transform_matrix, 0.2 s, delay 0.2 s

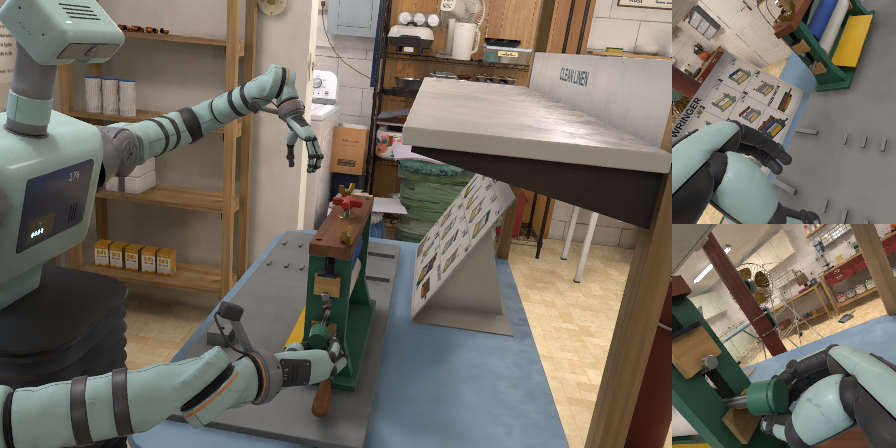R 639 -168 93, 2 98 -22, 100 -2 0, 9, tips 12 28 104, 24 47 105, 6 52 105. L 470 417 216, 0 0 -100, -86 50 0, 48, tips 13 -9 104, 18 -69 105, 4 -70 105. Base. Camera 745 -881 504, -13 94 -30, 98 16 8
right matrix: 0.008 1.000 0.022 0.639 0.219 -0.023 0.975 -0.168 0.976 -0.003 -0.219 0.093; gripper: 0.009; thumb: 0.012 0.028 0.104; index: 0.024 0.047 0.105; middle: 0.006 0.052 0.105
left matrix: -0.505 -0.863 0.002 0.470 -0.863 0.505 0.004 0.417 -0.004 0.000 -1.000 0.216; gripper: 0.048; thumb: 0.013 -0.009 0.104; index: 0.018 -0.069 0.105; middle: 0.004 -0.070 0.105
base: 0.000 0.000 0.000

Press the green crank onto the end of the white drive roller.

right matrix: 0.003 1.000 0.021 0.638 0.215 -0.021 0.976 -0.157 0.977 0.002 -0.215 0.096; gripper: 0.000; thumb: 0.021 0.060 0.087; index: 0.016 0.031 0.097; middle: 0.004 0.034 0.096
left matrix: -0.505 -0.863 0.002 0.470 -0.863 0.505 0.004 0.418 -0.004 0.000 -1.000 0.216; index: 0.018 -0.070 0.105
